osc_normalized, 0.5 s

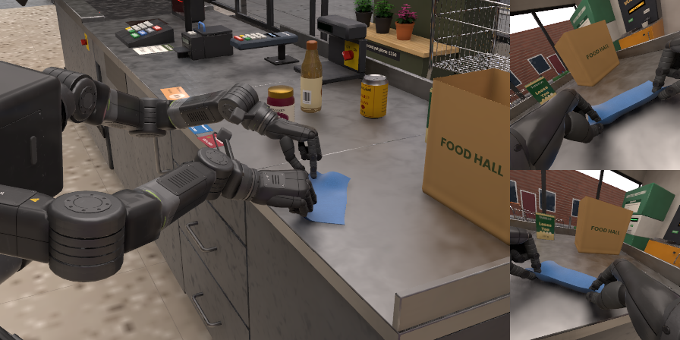R 543 271 24, 22 56 -80, 91 18 37, 0, tips 17 38 126, 18 53 126, 6 44 64, -10 43 57, -22 41 51. L 513 416 23, 41 -18 -90, -91 -19 -38, 0, tips 16 -36 125, 18 -51 125, 6 -45 64, -10 -42 57, -22 -42 51. Camera 828 -712 568, -33 85 -42, 93 36 -2

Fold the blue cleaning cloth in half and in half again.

[-0.086, -0.017, 0.032, -0.039, 0.179, -0.006, 0.62, -0.004, -0.118, 0.014, -0.012, 0.126, 0.011, 0.001, -0.004, 0.040, 0.001, -0.014, 0.046, 0.002, -0.010, 0.034, -0.085, -0.018, 0.032, -0.031, 0.178, 0.004, 0.61, -0.007, 0.106, 0.010, -0.017, -0.135, 0.012, 0.000, 0.002, 0.031, 0.001, 0.012, 0.042, 0.001, 0.004, 0.024]
